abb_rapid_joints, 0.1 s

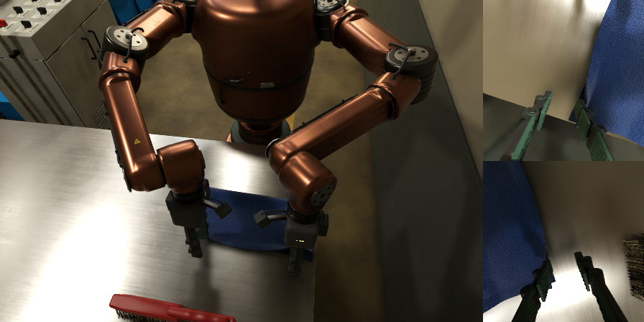R joints 108 29 -103 46 -65 74 -55, 753 -35 49, 15 0 -99, 99 0 15, 45. L joints 96 49 -83 79 94 -79 -40, 760 198 47, 15 0 -99, -99 0 -15, 44. Torso joints 329. Camera 1038 165 759, -60 -16 -78, -18 98 -6
T_ROB_R: MoveAbsJ [107.7,29.4,-103.1,46.2,-65.0,74.0,-55.2], vmax, fine, tool0;
T_ROB_R: g_MoveTo 44.6;
T_ROB_L: MoveAbsJ [96.4,49.2,-82.7,78.8,94.0,-79.2,-40.4], vmax, fine, tool0;
T_ROB_L: g_MoveTo 44.5;
Set_torso [329.1];

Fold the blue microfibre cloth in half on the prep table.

T_ROB_R: MoveAbsJ [109.9,30.0,-102.7,45.7,-64.8,75.4,-55.6], vmax, fine, tool0;
T_ROB_R: g_MoveTo 55.6;
T_ROB_L: MoveAbsJ [98.6,49.8,-82.0,78.4,94.6,-80.6,-40.8], vmax, fine, tool0;
T_ROB_L: g_MoveTo 55.5;
Set_torso [330.5];
